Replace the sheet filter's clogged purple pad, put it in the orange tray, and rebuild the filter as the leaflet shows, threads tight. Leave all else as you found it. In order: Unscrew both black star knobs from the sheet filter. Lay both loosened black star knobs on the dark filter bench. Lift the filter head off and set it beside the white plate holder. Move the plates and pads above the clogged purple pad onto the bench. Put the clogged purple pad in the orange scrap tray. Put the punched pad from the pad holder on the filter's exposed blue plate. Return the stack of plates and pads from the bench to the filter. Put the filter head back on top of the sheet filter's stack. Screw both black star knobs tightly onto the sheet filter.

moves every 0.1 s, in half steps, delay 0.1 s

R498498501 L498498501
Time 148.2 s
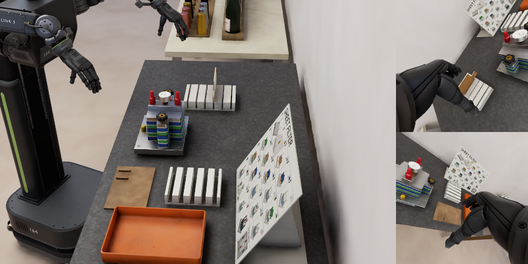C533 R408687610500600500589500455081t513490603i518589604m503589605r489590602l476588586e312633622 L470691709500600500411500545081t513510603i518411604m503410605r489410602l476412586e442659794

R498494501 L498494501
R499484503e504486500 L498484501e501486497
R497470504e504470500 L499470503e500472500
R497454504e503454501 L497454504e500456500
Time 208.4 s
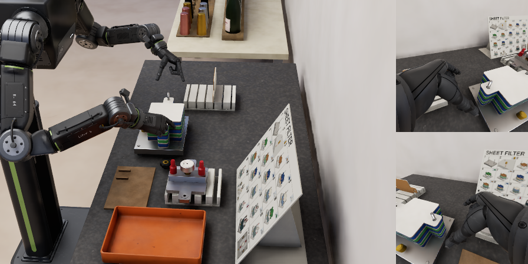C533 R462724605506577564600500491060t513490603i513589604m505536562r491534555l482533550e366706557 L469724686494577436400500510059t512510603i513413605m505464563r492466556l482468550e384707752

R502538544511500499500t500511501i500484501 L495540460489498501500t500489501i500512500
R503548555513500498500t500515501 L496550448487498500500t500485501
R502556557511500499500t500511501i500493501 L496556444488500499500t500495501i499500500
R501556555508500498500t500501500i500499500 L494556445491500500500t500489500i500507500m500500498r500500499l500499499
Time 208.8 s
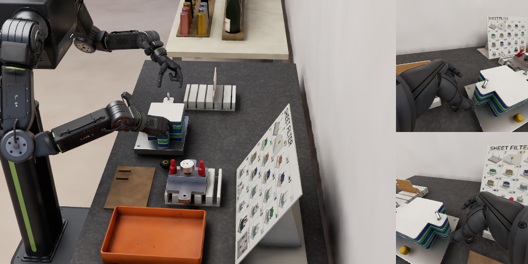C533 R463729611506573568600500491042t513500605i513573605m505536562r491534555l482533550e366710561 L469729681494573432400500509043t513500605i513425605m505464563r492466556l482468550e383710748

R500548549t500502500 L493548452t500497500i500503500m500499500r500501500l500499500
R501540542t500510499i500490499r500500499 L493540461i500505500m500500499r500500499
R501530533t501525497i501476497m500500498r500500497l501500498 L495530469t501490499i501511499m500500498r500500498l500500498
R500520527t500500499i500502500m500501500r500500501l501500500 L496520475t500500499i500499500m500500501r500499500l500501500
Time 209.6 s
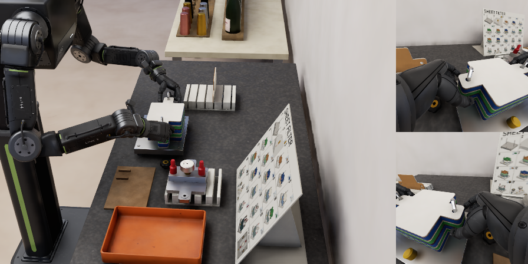C533 R464741624506571570600500491034t513508604i513571605m505537562r491534555l482533550e367715571 L468741669494570429400500509034t513493605i513429605m505464562r492466555l482468550e382715738

Ri500499500
hold
Rt500507500i500494500 Lt500496500i500505500
Rt500506500
Rt500506500i500494500 Lt500496500i500505500
Rt500504500i500495500 Lt500496500i500505500
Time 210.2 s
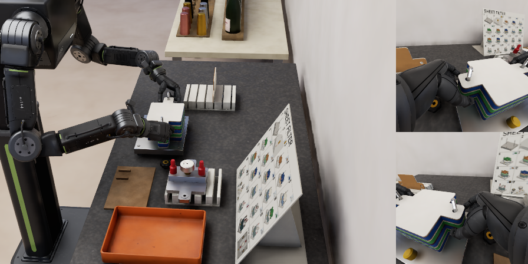C533 R464741624506571570600500491029t513511604i513568605m505537562r491534555l482533550e367715571 L468741669494571429400500509031t513491605i513432605m505464562r492466555l482468550e382715738

Rt500504500i500495500 Lt500496500i500505500
Ri500495500 Lt500496500i500505500
Rt500504500i500495500 Lt500496500i500505500
Ri500496500 Lt500496500i500505500
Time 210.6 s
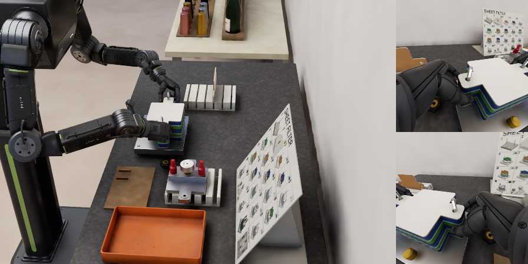C533 R464741624506571570600500491023t513515604i513563605m505537562r491534555l482533550e367715571 L468741669494571429400500509025t513488605i513437605m505464562r492466555l482468550e382715738

Rt500501500i500498500 Lt500495500i500505500
Rt500506500i500494499m500500498r500500499l501500499 Lt500497499i500504499
Rt500510499i501490498m500500497r500500497l501500498 Lt500493498i501508498m500500498r500500498l501499499
Lt500489498i501511497m500500497l501499498
Rt500511498i501488498m500500497l501500498 Lr500500497
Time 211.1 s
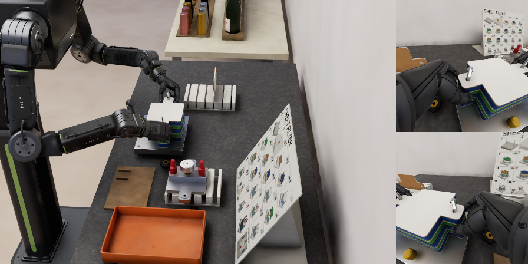C533 R464741624506571570600500491020t513516605i513561605m505537560r492534554l482533549e367715571 L468741669494571429400500509020t513485604i513440605m505464561r492466554l482467549e382715738

Rr500500498l501500498 Lt501489498m500500497l501500498
Rm500500497r500500498 Lr500500498l500500498
Rr500500498l500500498 Lm500500497r500500498l500500498
Lr500500498l500500498
Rt501511498m500500498r500500498l500500498
Lm500500498r500500498l500500498
hold
Rm500500498r500501498l500501499
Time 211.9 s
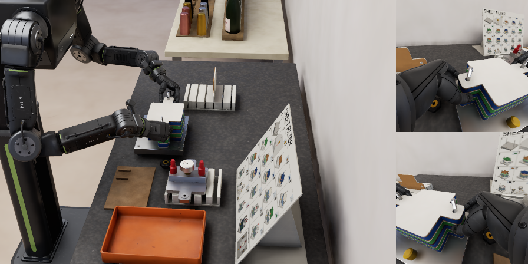C533 R464741624506571570600500491020t513516605i512560606m505537555r492534549l483533545e367715571 L468741669494571429400500509020t513484604i512441605m505463555r492466549l482467544e382715738

L501498502m500499498r500499498l500499499
hold
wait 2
R498492501 L498492501
R498486501 L498486501t500489498r500499499l500499499
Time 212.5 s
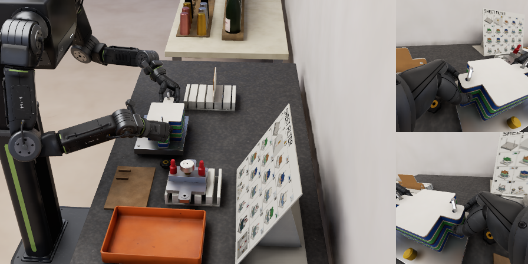C533 R464741624506571570600500491020t513516605i512560606m505537553r492535548l482534544e367715571 L468741669494571429400500509020t513485604i512441605m505462553r492465548l482466543e382715738

R498476501 L498476501
R497470499 L496470502
R497466499 L498464501
R497464499 L498464501
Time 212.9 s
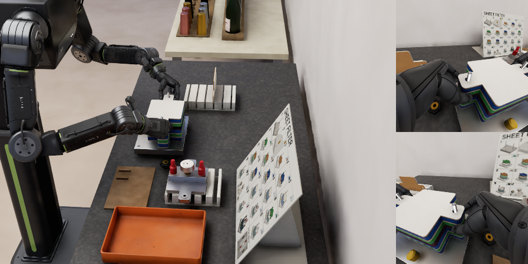C533 R464737624506571570600500491020t513516605i512560606m505537553r492535548l482534544e367715571 L468737669494571429400500509020t512484604i512441605m505462553r492465547l482465542e382715738

R499474498 L499474503
hold
L498494501
hold
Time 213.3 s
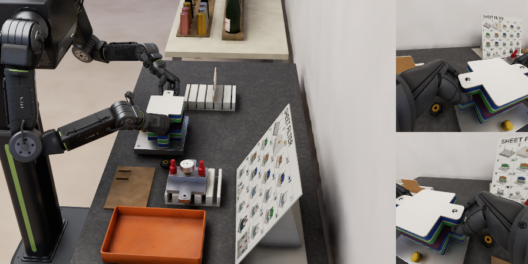C533 R464734624506571570600500491020t513516605i512560606m505537553r492535548l482534544e368715570 L468734669494571429400500509020t512484604i512441605m505462553r492465547l482465542e383715739

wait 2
R497482499 L498484501
R497468499 L498468501
R497452499 L498454501
R496448502 L496448502
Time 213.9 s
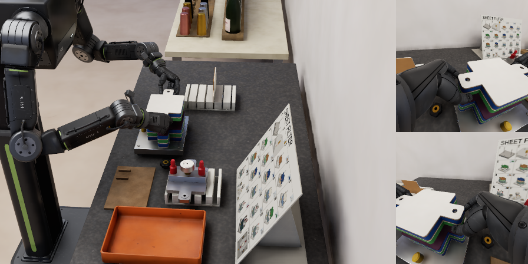C533 R464731623506571570600500491020t513516605i512560606m505537553r492535548l482534544e368714570 L468731668494571429400500509020t512484604i512441605m505462553r492465547l482465542e383715739

R493448513 L494450514
R491454527t500511498m500501499r500501499l500501499 L492456529
R488464556 L489466557
R485474580 L483476581
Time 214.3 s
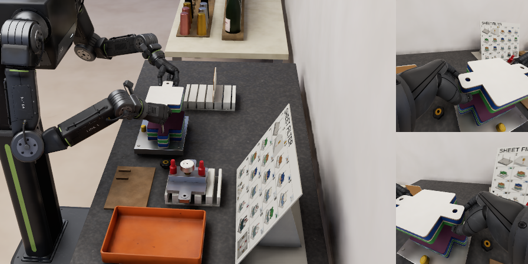C533 R464724624506571570600500491020t513516605i512560606m505537553r492535548l482534544e370714570 L468724669494571429400500509020t513484604i512441605m505462553r492465547l482465542e385714741

R479484603 L477486604
R472490616 L472490616e448450578
R468496622 L468496622
R465500624e507518571 L466500623
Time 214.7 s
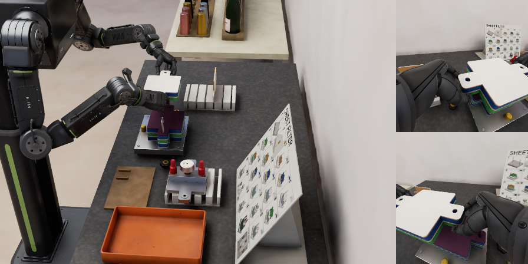C533 R461720641506571570600500491020t512516605i512560606m505538552r492535547l482535543e372718581 L465721686494571429400500509020t512484604i512441605m505462553r492465547l482465542e379707753

R465504626500500500500e521508545 L466504623500500500500
R467508625e537502528 L467508625
R471516623e546498524 L471516623
R474524621e549498529 L473526622
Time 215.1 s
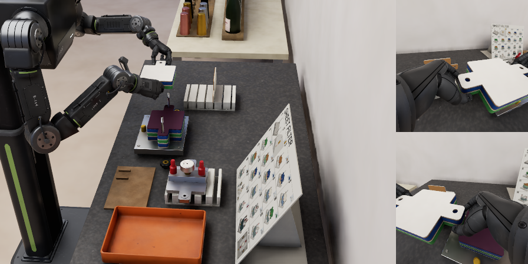C533 R456721662506571570600500491020t512516605i512560606m505538552r492535547l482535543e374721591 L459721707494570429400500509020t512484604i512441605m505462553r492465547l482465542e368697763

R479538616e535500547 L481540620
R484550614e517504568 L485550616
R490562608e503502577 L491562610
R493570600e497500578 L494570602
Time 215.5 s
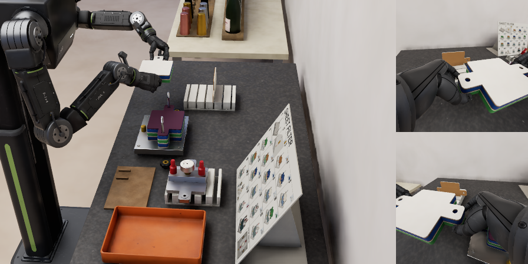C533 R452727683506571570600500491020t512516605i512560606m505538552r492535547l482535543e381721598 L456727728494570429400500509020t512484604i512441605m505462553r492465547l482465542e362693765

R494580580e493498562 L495582581
R494590555e501498538 L496590558
R495594530e509498513 L496594531
R497592511e509498504 L496590513
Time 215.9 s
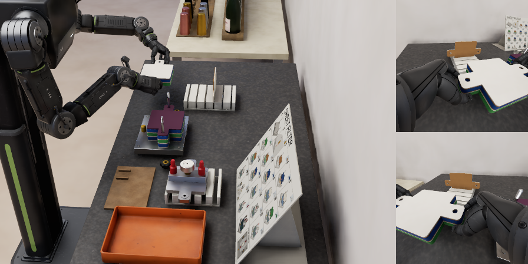C533 R452740698506571570600500491020t512516605i512560606m505538552r492535547l482535543e380721609 L456741743494570429400500509020t512484604i512441605m505462553r492465547l482465542e364697763

R498582501e504500503 L496580502
R498570496e507498501 L497566499
R498554496e511498499 L499550498
R498540496e513498498 L497538499
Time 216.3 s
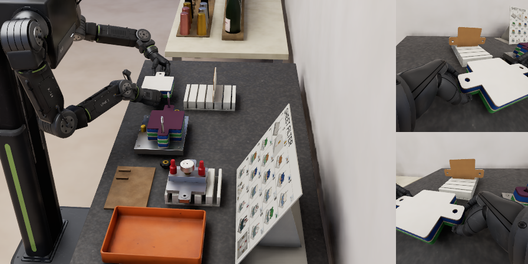C533 R452755700506571570600500491020t512516605i512560606m505538552r492535547l482535543e381721610 L456755745494570429400500509020t512484604i512441605m505462553r492465547l482465542e368702758

R498530496e509498500 L499530498
R498524496e504500503 L496524497
R498516496e502500504 L497514499
Re501500502 L497506499
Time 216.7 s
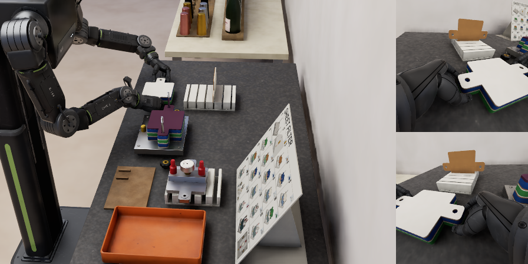C533 R452761700506571570600500491020t512516605i512560606m505538552r492535547l482535543e383720610 L456761745494570429400500509020t512484604i512441605m505462553r492465547l482465542e371704756

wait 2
Rt500508498i501491498 Lt500492499i501508499
Rt500503500i500497500 Lt500497500i500503500
Rt500499500i500501500 Lt500501500i500499500
Rt500499500i500502500 Lt500501500i500498500
Rt500499500i500503500 Lt500502500i500497500
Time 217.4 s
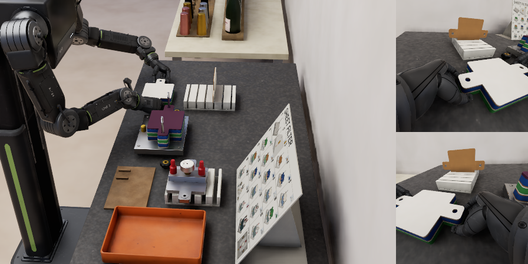C533 R452762700506571570600500491021t513515605i513560606m505538552r492535547l482535543e383720610 L456762745494570429400500509021t513485604i513440605m505462553r492465547l482465542e371704756

Rt500498500i500503500 Lt499502500i499497500
Rt500494500i500508500m500500502r500500501l500500501 Lt499506500i499492500m500500501r500500501l500501501
Rt499489500i500513500m500499505r500498503l500498502 Lt499509500i500487500m500501505r500502503l501502502
Rt499489499i500513499r500499505l500499504 Lt499510500i500486500m500500505r500501505l500501503
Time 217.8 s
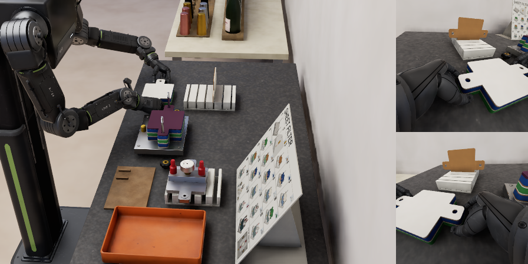C533 R452762700506571570600500491025t514513605i513563606m505538553r492535547l482535543e383720610 L456762745494570429400500509024t514487604i513439605m505462553r492465547l482465543e371704756

Rt498491499i499510499m500500505r500499503l500499503 Li500488500m500500505l500501503
Rm500500505r500500502 Lt498505500m500500505r500500502l500501505
Rt499501500i500499500m500500505r500500504l500499504 Lr500500503
Rt499508501i500492501m500500502r500500503l501500503 Lt498499500i499500500r500500504l500500503
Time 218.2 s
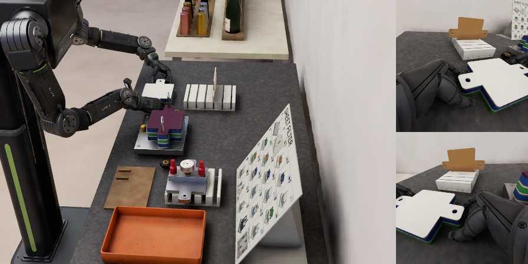C533 R452762700506571570600500491041t513503604i513576605m505537559r492534551l482533547e383720610 L456762745494570429400500509039t514495605i513424605m505463560r492466552l482467547e371704756

Rt500514500i501487500m500500498r500501500l501500500 Lt499492500i500507500r500500502
Ri501488500r500500498 Lt499487499i500513500m500500497r500500498l501499498
Rt499510499i500490499m500500497 Lt499487499
Rt499503500i500497500m500500497r500500498l500500498 Lt499490499i500510499
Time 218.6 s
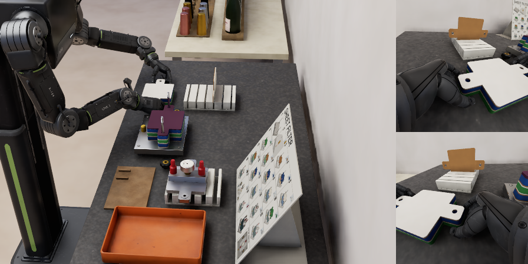C533 R452762700506571570600500491025t514513604i514565605m505537560r492534553l482533548e383720610 L456762745494570429400500509032t514491605i513429605m505463561r492466554l482467549e371704756

Rt499505500i499497500r500500498 Lt499494499m500500497r500500498l500500498
Rt499499500i499502500 Lt499496500i500504500r499500498l500500498
R499498498m500500501r499500500 L499498498t499500501i500498501m500500497
R498494496m500500503r500500502l500500502 L498496501t499501501m500500501r500499500l500500501
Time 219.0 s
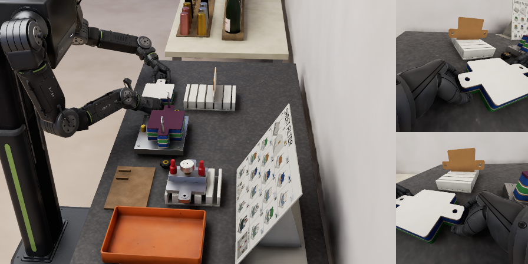C533 R452762700506571570600500491022t514515604i513562605m505537557r492534551l482533546e383720610 L456762745494570429400500509021t514483604i513437605m505463557r492466550l482466546e371704756

R497486486t499493500i500507500r500500503 L498486514m500500503r500500502l500500502
R496470471t499498500i500503500m500500504r500500503l500500503 L499470530t499501500m500500504r500500503l500500503
R496446462t500494500i500506500m500500503 L500442536t499503500i499499500m500500505r500500503
R495418460r500500502 L499416530t499508500i499494500r500500503
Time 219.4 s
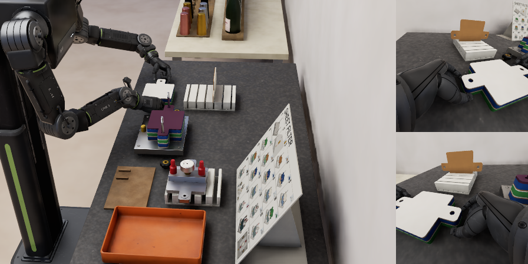C533 R452759697506571570600500491028t513511604i513567605m505537561r492534554l482533549e383721607 L456759748494570429400500508023t513485605i513435606m505463560r492466553l482467548e371704757

R494394467l500500501e516496456 L497390513500498500500l500500501
R497378472 L498380492
R501374466 L500382469500500500500r500500501
R504376451 L501396450
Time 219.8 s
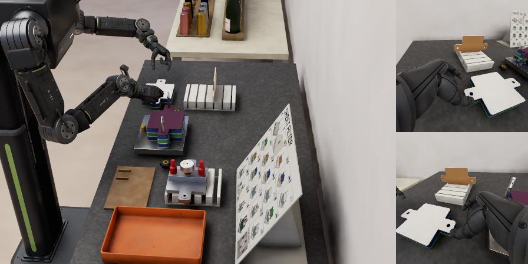C533 R451742691507571570600500491034t513508604i513571605m505537562r492534555l482533550e384720600 L456742750495571430400500507033t512492605i512429606m505463563r492466555l482467549e367697763

R511390429e532486443 L505422426
R516404409e532482427 L508446406
R520420393e528476414 L511466389
R521432384e521472406 L513478381500500500500
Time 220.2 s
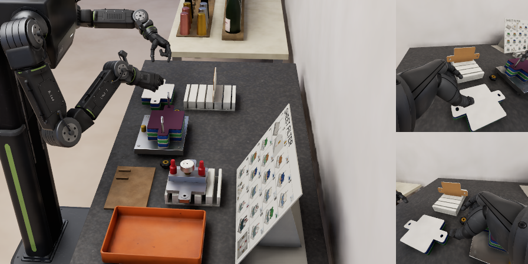C533 R453724679506571570600500491034t513507604i513571605m505537562r492534555l482533550e389718591 L457729738494571430400500508033t512492605i512429606m505463563r492466556l482467549e363693766

R518448378e510466396 L516486377502500499500
R516464373498500501500e500458390 L520494377504500498500
R516478368 L523500378504500498500
R514488365496500500500 L527504376505500497500e550542470
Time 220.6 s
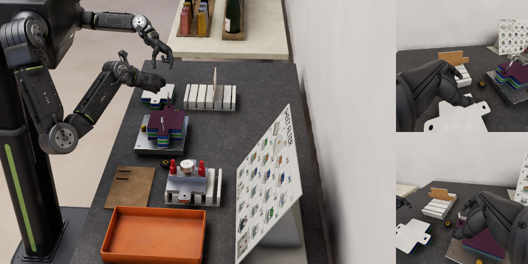C533 R456716662506571570600500491034t513507604i513571605m505537562r492534555l482533550e390713574 L460728720494572431400499508033t512492605i512429606m505463563r492466556l482467549e366694766

R511492364 L528506375506500499500e555554454
R509494365496500500500 L528506375506500499500e557562440
R508492370 L528504380506500499500
R509494381496500500500 L526504388505500497500
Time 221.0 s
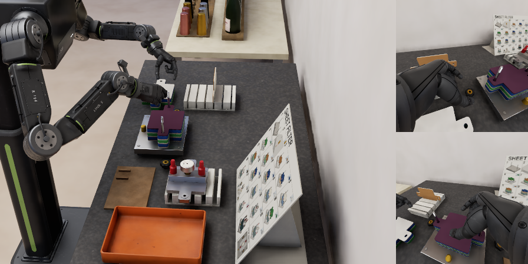C533 R458715636506573568600500491034t513508604i513571605m505537562r492534555l482533550e385702554 L465729697494574434400499508033t512492605i512429606m505463563r492466556l482467549e375702760

R507494400 L521504406505500497500
R506496423 L515504429
R501496454 L509502457
hold
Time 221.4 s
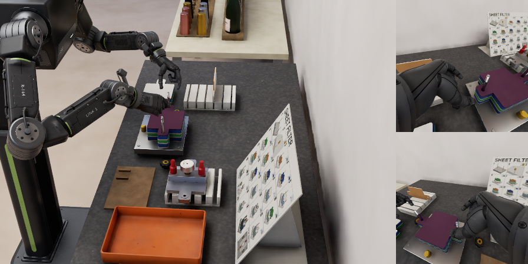C533 R460714620506574567600500491034t513508604i513571605m505537562r492534555l482533550e380690541 L469730682494576436400500508033t512492605i512429606m505463563r492466556l482467549e382710749

hold
hold
hold
L498498501
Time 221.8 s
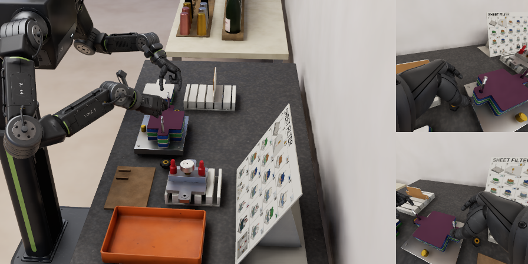C533 R460714618506574567600500491034t513508604i513571605m505537562r492534555l482533550e379687539 L469730680495576436400500508033t512492605i512429606m505463563r492466556l482467549e383711747

R500500500
R504502500e501510506
R512512496496498497500e493536526
R521528489495498496500e478572554
R523548475494498496500e458598580
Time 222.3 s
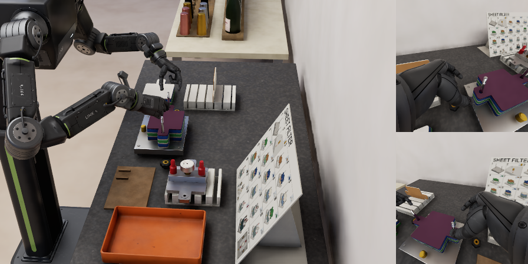C533 R461715618506575566600499492034t513508604i513571605m505537562r492534555l482533550e379689540 L469730680495576436400500508033t512492605i512429606m505463563r492466556l482467549e383711747

R515568459496500500500e442604597
R500576451495502503500e435588596
R490562458497504504500e446560575
R489538474e469532545
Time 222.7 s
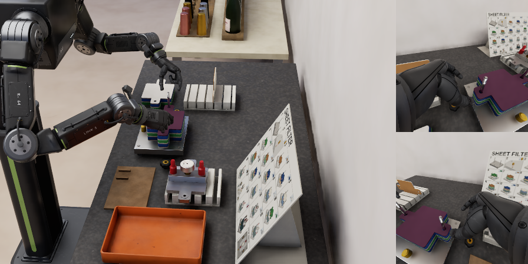C533 R464725611506576565600499492034t513507604i513571605m505537562r492534555l482533550e371705554 L469730680495576436400500508033t512492605i512429606m505463563r492466556l482467549e383711747

Re488514520
R496506497498500501500
hold
hold
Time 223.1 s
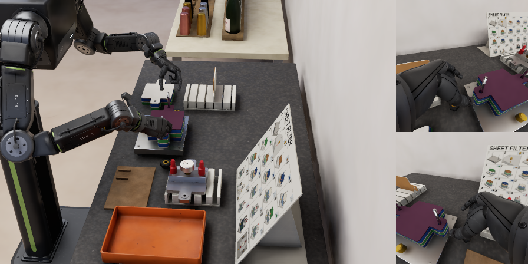C533 R463729609506576564600500491034t513507604i513571605m505537562r492534555l482533550e367709560 L469730680495576436400500508033t512492605i512429606m505463563r492466556l482467549e383711747

R498498501
R499504507504500500500 L498504496498500501500
R500518522513500498500 L496516488489500501500
R502534539519500497500 L496530475483500502500
R501550555521500498500 L493546461479500502500
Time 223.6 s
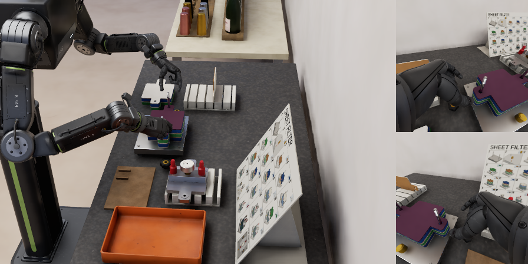C533 R463730610505575566600500491034t513507604i513571605m505537562r492534555l482533550e367709561 L469731680494575434400500508033t512492605i512429606m505463563r492466556l482467549e383711746

R501556560519500497500 L494552454480500501500
R501552555 L494548454
R501540546 L494538458
R500528536 L494526467
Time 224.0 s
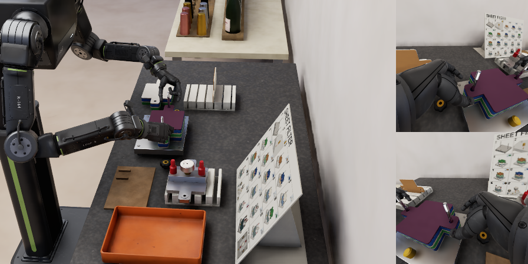C533 R464738620506567574600500492034t513507604i513571605m505537562r492534555l482533550e366713567 L468739672493567426400500509033t512492605i512429606m505463563r492466556l482467549e381714741

R499518525 L494518476
hold
hold
hold
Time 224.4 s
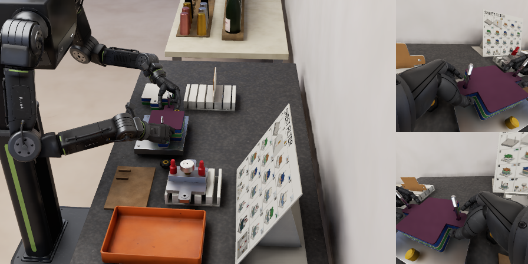C533 R464742625507567574600500492034t513507604i513571605m505537562r492534555l482533550e366715571 L468742668494567426400500509033t512492605i512429606m505463563r492466556l482467549e381716738

hold
Rt500506500i500494500 Lt500496500i500504500l501501501
hold
Rt500506500 Lt500496500i500504500
Rt500504500i500495500 Lt500496500i500505500
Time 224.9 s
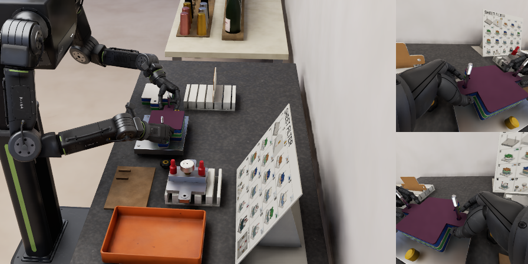C533 R464743625507567574600500492027t513512604i513566605m505537562r492534555l482533550e366715572 L468743668494567426400500509029t512489605i512433606m505463563r492466556l482467550e381716737

Rt500504500i500495500 Lt500496500i500505500
Lt500496500i500506500
Rt499504500i500496500 Lt500496500i500507500
Rt499502500i500498500 Lt500495500i500507500
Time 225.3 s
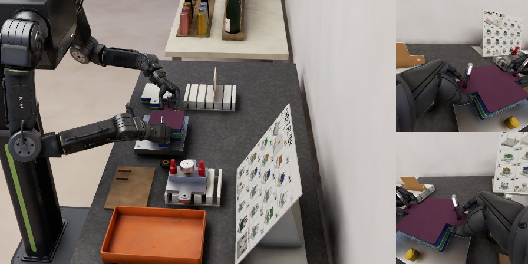C533 R464743625507567574600500492022t513515604i513562605m505537562r492534555l482533550e366715572 L468743668494567426400500509022t512485605i512438606m505463563r492466556l483467550e381716737

Rt500506499i501494499m500500498r500500498l501500499 Lt500498499i500503499
Rt501507499i501493499m500500497l501500498 Lt500494498i501507498m500500498r500500498l500500499
Rt501508499i501492499r500500497 Lt501492498i502509498m500500497l500500498
Rm500500497l500500498 Lr500500497
Rr500500498l500500498 Lm500500497l501500498
Rm500500497r500500498l500500498 Lt500492499m500500497r500500498l501500498
Rr500500498l500500498 Li500508498r500500498
Lm500500497r500500498l500500498
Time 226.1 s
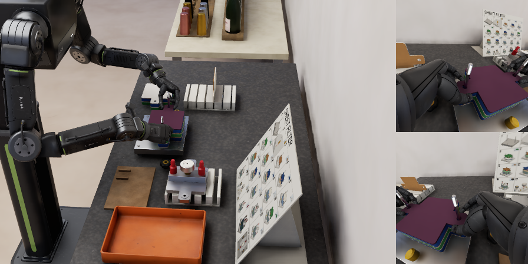C533 R464743625507567574600500492020t513517604i513561605m505537557r492534551l482533546e366715572 L468743668494567426400500508020t513484604i513440605m505463558r492466552l483467547e381716737

Rm500500498r500501498l500501498
Lm500500498r500500498l500500498
hold
R498494501 L498494501
R500488500501500502500r499501499l500501500 L497488499
R500480500 L499478498
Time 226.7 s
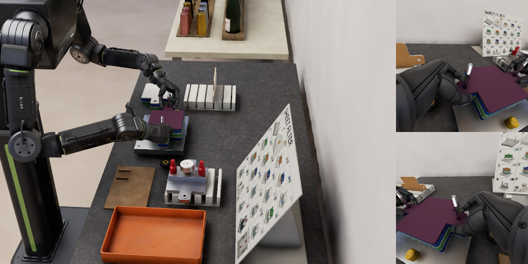C533 R464742625507567574600500492020t513517604i513561605m505537554r492535549l482534544e366715572 L468742668494567426400500509020t512485604i512440605m505463555r492466549l482467545e381716737

R499472498 L499472498
R498466501 L498466501
R498466501 L498466501
R498474501 L498474501
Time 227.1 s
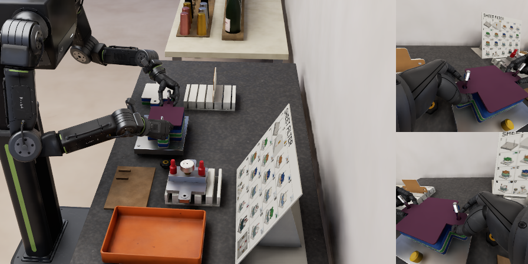C533 R464738625506567574600500491020t513517604i513561605m505537554r491536548l482535544e367715571 L468738667494567426400500509020t512485604i512440605m505463555r492466549l482467545e381716738

hold
R498494501
hold
hold
R498484501 L498484501
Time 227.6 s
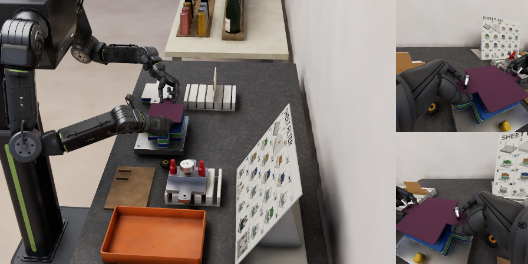C533 R464735625506567574600500492020t513517604i513561605m505537554r491536548l482535544e367715571 L468735667494567426400500509020t512485604i512440605m505463555r492466549l482467545e382716738

R498468501 L498468501
R498454501 L498454501
R497448499 L498448501
R499448498 L500446500
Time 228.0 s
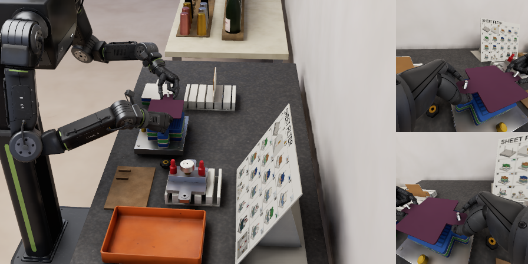C533 R464730625506567574600500491020t513517604i513561605m505537554r491536548l482535544e368715570 L468730668494567426400500509020t512485604i512440605m505463555r492466549l482467545e383715738

R499446498 L500448500
R503444496 L500456496
R503440492 L502466490
R504432487 L504474482
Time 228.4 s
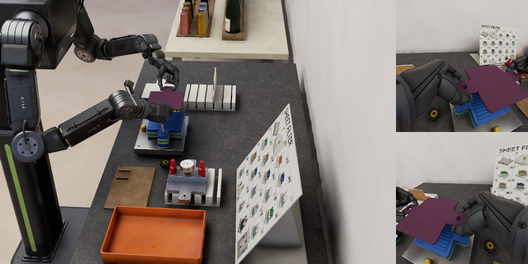C533 R465721624506567574600500491020t513517604i513561605m505537554r491536548l482535544e370714569 L468722667494567426400500508020t512485604i512440605m505463555r492466549l482467545e385715739

R504422482 L505476475
R505412479e538488483 L503478467
R505408479e544482480 L503476462
R505406484e550468461 L502478456
